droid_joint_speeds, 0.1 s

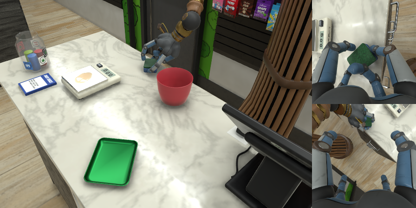R joints 40 67 -66 117 84 -102 119, 600 -66 338, 1 33 -94, 68 -70 -23, 195, tips 0 -110 179, 109 0 179, 0 109 179, -109 0 179. L joints -59 86 135 122 -12 -55 -14, 635 177 23, 61 -2 -79, -3 -100 0, 80, tips 0 39 184, 47 0 179, 0 -61 180, 26 0 113. Torso joints 613. Camera 538 1262 668, 6 -77 -64, -100 -7 0

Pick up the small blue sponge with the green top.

[0.00, 0.00, 0.00, 0.00, 0.00, 0.00, 0.00, 0.00, 0.000, 0.000, 0.000, 0.000, 0.000, 0.000, 0.000, 0.000, 0.000, 0.000, 0.000, 0.000, -0.02, 0.12, -0.07, 0.13, -0.11, -0.03, 0.02, 0.68, 0.000, 0.000, 0.000, 0.000, 0.000, 0.000, 0.000, 0.000, 0.000, 0.000, 0.000, 0.000, 0.002]
